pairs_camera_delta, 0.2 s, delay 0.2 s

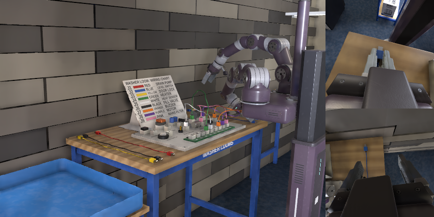R 304 -188 2362, -44 76 48, 58 -17 80, 85. L 542 64 2087, 63 70 -33, -58 16 -80, 17. Base. Camera 479, 1 -98 -20

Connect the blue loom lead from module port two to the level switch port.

R: position x=-8 y=+12 z=+3 rotation rx=+0.1 ry=-0.2 rz=+0.2 grip=-40 | L: position x=-11 y=-47 z=-4 rotation rx=+0.8 ry=-1.3 rz=+1.0 grip=-17 | base forward=+0 left=+0 turn_left=+0.0
